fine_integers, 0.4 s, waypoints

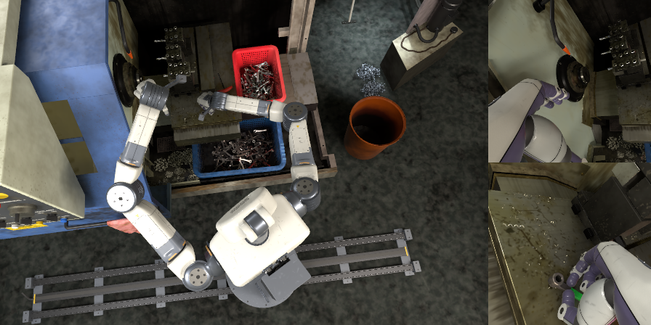R 705 -180 1017, 0 0 -100, 98 19 0, 0, tips 17 35 106, 19 55 108, 6 44 68, -10 40 61, -21 39 55. L 627 13 1434, 0 0 -100, -100 0 0, 96, tips 15 12 123, 21 -106 124, 4 -106 125, -13 -107 122, -28 -104 102. Base. Camera -92 92 2565, 29 -16 -94, -58 -82 -4
70476,-17999,101707,-19916,-24247,17,0,1739,3463,10607,1864,5489,10808,640,4367,6844,-967,4010,6084,-2125,3935,5510,62656,1252,143356,-22216,22213,-7,9600,1503,1195,12310,2112,-10564,12424,396,-10617,12530,-1257,-10692,12153,-2816,-10435,10223,0,0,0

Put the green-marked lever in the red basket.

70340,-18297,104486,-19918,-24243,22,0,1853,4112,10355,1956,4850,10488,642,4368,6499,-966,4109,5742,-2075,4094,5219,62684,1239,143346,-22216,22209,-1,9600,1503,1195,12310,2112,-10564,12424,396,-10617,12530,-1257,-10692,12154,-2817,-10435,10223,6,11,-3
